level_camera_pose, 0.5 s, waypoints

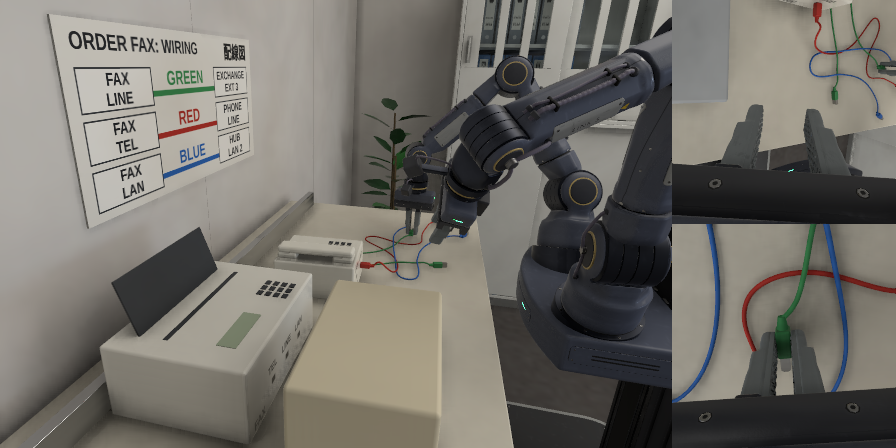R 235 461 1225, 0 100 0, -93 0 38, 11. L 183 265 717, -12 79 61, 20 -58 79, 33. Base. Camera 492, 1 34 94, 100 -2 0
R559615556500600500407500538011 L546566429488579561520442579033 B500500500

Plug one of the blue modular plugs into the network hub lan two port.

R559619557500600500407500536007
